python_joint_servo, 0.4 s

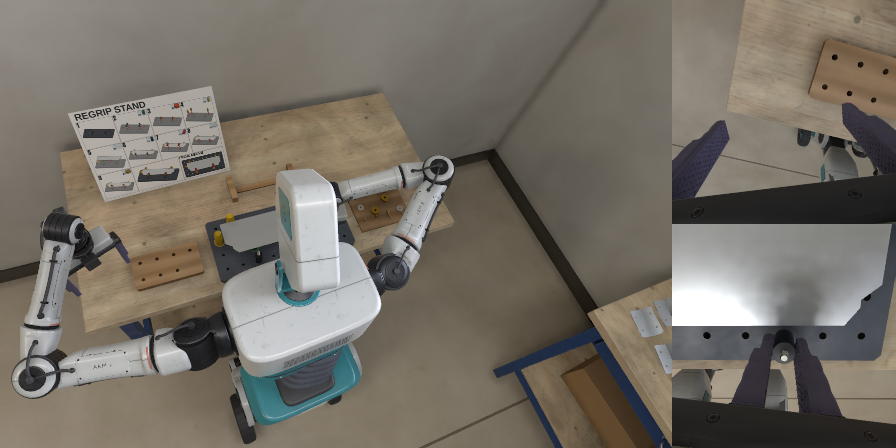R joints 112 53 -115 136 -86 76 -90, 313 -195 47, 0 0 -100, -19 -98 0, 23. L joints 59 80 -33 113 96 -116 52, 354 422 169, 1 0 -100, 35 -94 0, 128. Torso joints 356. Base. Camera -234 197 1328, 39 -32 -87, -40 -90 15
right.servo_j([1.947, 0.923, -2.006, 2.369, -1.506, 1.321, -1.565])
right.gripper.move(0.023)
left.servo_j([1.023, 1.404, -0.574, 1.969, 1.671, -2.017, 0.905])
left.gripper.move(0.128)
torso.move(0.356)
base.move(0.000, 0.000, 0.000)

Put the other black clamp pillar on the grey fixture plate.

right.servo_j([1.921, 0.919, -2.020, 2.369, -1.544, 1.304, -1.554])
right.gripper.move(0.000)
